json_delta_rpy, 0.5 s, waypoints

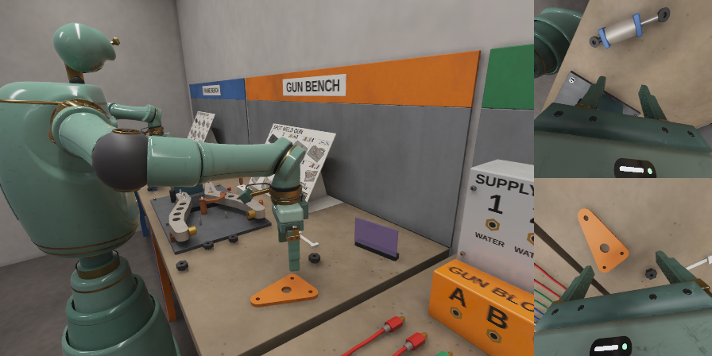R 416 -531 932, 0 0 -100, 34 94 0, 108. L 309 345 984, 7 -11 -99, 89 46 1, 59. Base. Camera 117 -1027 1287, 44 85 -30, 88 -48 -6

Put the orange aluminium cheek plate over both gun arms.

{"right": {"position": {"x": -6.5, "y": -30.5, "z": -38.8}, "rotation": {"roll": 0.1, "pitch": 0.1, "yaw": -1.6}}, "left": {"position": {"x": -0.3, "y": 0.2, "z": 0.1}, "rotation": {"roll": 0.6, "pitch": 0.5, "yaw": 0.0}}, "base": {"forward": -0.1, "left": -0.1, "turn_left": 0.0}}
